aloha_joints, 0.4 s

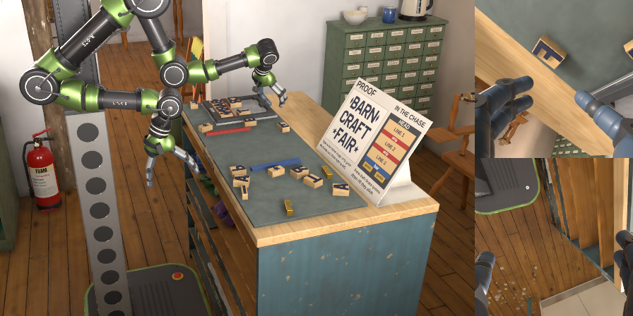R joints 10 -58 142 -1 -107 -3, 108 -226 96, 27 -3 -96, 96 -11 27, 126, tips 0 -75 146, 12 74 147, -12 74 147. L joints -11 14 93 -31 -111 -46, 593 187 120, 42 -2 -91, -54 80 -27, 45, tips 0 31 146, 12 -30 147, -12 -30 147. Torso joints 755. Base. Camera -92 -1599 876, 25 85 -47, 96 -29 -1
[-0.186, 0.236, 1.619, -0.546, -1.931, -0.798, 0.35, 0.000, 0.031, 0.146, 0.012, -0.030, 0.147, -0.012, -0.030, 0.147, 0.171, -1.020, 2.470, -0.023, -1.873, -0.056, 1.00, 0.000, -0.075, 0.146, 0.012, 0.074, 0.147, -0.012, 0.074, 0.147, 0.755, 0.000, 0.000, 0.000]

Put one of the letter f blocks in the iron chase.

[-0.243, 0.374, 1.353, -0.677, -1.827, -1.214, 0.36, 0.000, 0.032, 0.146, 0.012, -0.030, 0.147, -0.012, -0.029, 0.147, 0.171, -1.019, 2.470, -0.023, -1.874, -0.056, 1.00, 0.000, -0.075, 0.146, 0.012, 0.074, 0.147, -0.012, 0.074, 0.147, 0.755, 0.000, 0.000, 0.000]
